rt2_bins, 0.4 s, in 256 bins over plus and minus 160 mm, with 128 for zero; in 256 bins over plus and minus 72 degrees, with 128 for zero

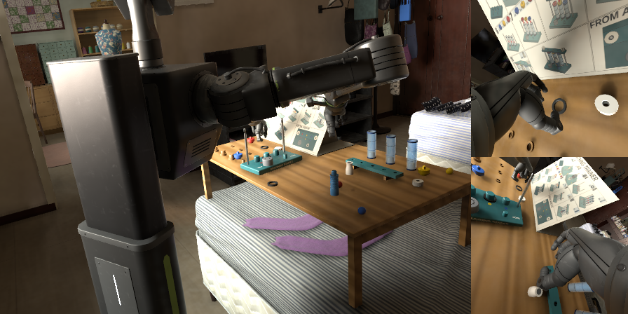R 543 -250 342, 0 1 -100, 91 42 0, 24, tips 13 14 91, 13 65 92, 5 36 62, -8 34 56, -18 33 50. L 716 92 253, 1 -10 -99, -98 -19 1, 27, tips 14 -12 91, 14 -67 92, 5 -36 62, -8 -34 55, -18 -33 50. Base. Camera -618 -661 698, 79 53 -31, 53 -84 -10

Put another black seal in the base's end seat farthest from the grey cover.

0 127 113 132 129 128 123 178 128 128 128 128 128 128 128 128 128 128 128 128 128 128 128 129 128 128 128 128 128 171 128 128 128 128 128 128 128 128 128 128 128 128 128 128 128 128 128 128
